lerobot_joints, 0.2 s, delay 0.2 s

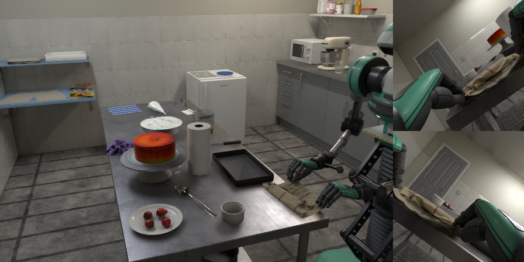R joints -13 18 -28 102 -96 -23 107, 461 -91 872, 76 12 -64, 63 10 77, 0, tips 14 40 125, 21 52 126, 4 48 126, -13 46 122, -28 49 109. L joints -19 -1 -10 102 -14 6 9, 464 97 868, 75 -14 -65, -63 12 -76, 0, tips 15 -41 126, 22 -53 126, 3 -48 126, -13 -47 122, -28 -49 109. Torso joints 355. Base. Camera 1298 1045 1594, -30 -89 -34, -94 33 -1
{"right_j1.pos": -12.7, "right_j2.pos": 18.2, "right_j3.pos": -28.3, "right_j4.pos": 102.3, "right_j5.pos": -95.9, "right_j6.pos": -22.7, "right_j7.pos": 106.6, "right_grip.pos": 0, "right_thumb_x.pos": 14.5, "right_thumb_y.pos": 39.5, "right_thumb_z.pos": 125.3, "right_index_x.pos": 21.2, "right_index_y.pos": 51.6, "right_index_z.pos": 126.0, "right_middle_x.pos": 3.7, "right_middle_y.pos": 48.4, "right_middle_z.pos": 125.6, "right_ring_x.pos": -12.7, "right_ring_y.pos": 46.4, "right_ring_z.pos": 122.0, "right_little_x.pos": -28.0, "right_little_y.pos": 48.6, "right_little_z.pos": 109.4, "left_j1.pos": -19.4, "left_j2.pos": -1.5, "left_j3.pos": -10.1, "left_j4.pos": 101.5, "left_j5.pos": -14.3, "left_j6.pos": 6.0, "left_j7.pos": 9.1, "left_grip.pos": 0, "left_thumb_x.pos": 15.0, "left_thumb_y.pos": -40.9, "left_thumb_z.pos": 126.0, "left_index_x.pos": 22.1, "left_index_y.pos": -52.7, "left_index_z.pos": 126.4, "left_middle_x.pos": 3.3, "left_middle_y.pos": -48.4, "left_middle_z.pos": 126.2, "left_ring_x.pos": -12.6, "left_ring_y.pos": -47.1, "left_ring_z.pos": 122.0, "left_little_x.pos": -28.0, "left_little_y.pos": -49.3, "left_little_z.pos": 109.3, "t1.pos": 354.8, "forward.pos": 0.0, "left.pos": 0.0, "turn_left.pos": 0.0}

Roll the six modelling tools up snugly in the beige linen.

{"right_j1.pos": -12.3, "right_j2.pos": 16.8, "right_j3.pos": -24.8, "right_j4.pos": 106.4, "right_j5.pos": -67.0, "right_j6.pos": -17.8, "right_j7.pos": 77.4, "right_grip.pos": 0, "right_thumb_x.pos": 15.7, "right_thumb_y.pos": 47.2, "right_thumb_z.pos": 122.5, "right_index_x.pos": 20.9, "right_index_y.pos": 45.4, "right_index_z.pos": 123.8, "right_middle_x.pos": 3.9, "right_middle_y.pos": 46.7, "right_middle_z.pos": 124.0, "right_ring_x.pos": -12.7, "right_ring_y.pos": 46.4, "right_ring_z.pos": 122.0, "right_little_x.pos": -28.0, "right_little_y.pos": 48.5, "right_little_z.pos": 109.4, "left_j1.pos": -18.7, "left_j2.pos": -2.1, "left_j3.pos": -10.7, "left_j4.pos": 105.5, "left_j5.pos": -14.8, "left_j6.pos": -3.8, "left_j7.pos": 9.5, "left_grip.pos": 0, "left_thumb_x.pos": 15.7, "left_thumb_y.pos": -58.3, "left_thumb_z.pos": 120.3, "left_index_x.pos": 20.5, "left_index_y.pos": -41.3, "left_index_z.pos": 121.8, "left_middle_x.pos": 3.8, "left_middle_y.pos": -43.8, "left_middle_z.pos": 123.7, "left_ring_x.pos": -12.6, "left_ring_y.pos": -47.0, "left_ring_z.pos": 122.1, "left_little_x.pos": -27.1, "left_little_y.pos": -49.7, "left_little_z.pos": 109.3, "t1.pos": 354.8, "forward.pos": 0.2, "left.pos": 0.0, "turn_left.pos": 0.0}
